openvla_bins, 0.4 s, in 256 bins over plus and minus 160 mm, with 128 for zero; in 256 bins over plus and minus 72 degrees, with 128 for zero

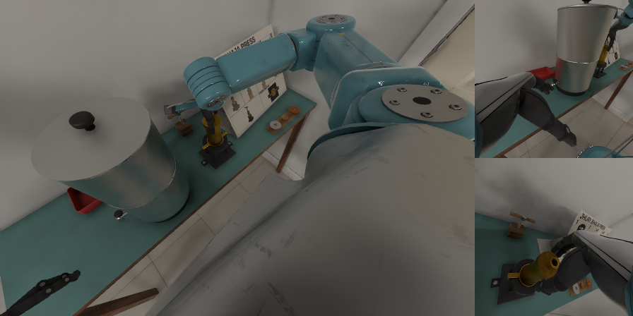R -79 -119 525, 1 52 85, -10 -85 52, 70, tips 16 4 124, 22 90 125, 4 89 125. L -307 285 312, 58 12 81, 50 73 -46, 96, tips 15 12 123, 21 -106 124, 4 -106 125. Base. Camera 567, 0 -53 -85

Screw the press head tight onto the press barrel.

128 127 128 127 117 111 194 128 131 129 128 127 128 128 127 128 128 128 128 128 128 128 255 128 128 128 128 128 128 128 128 128 128 128 128
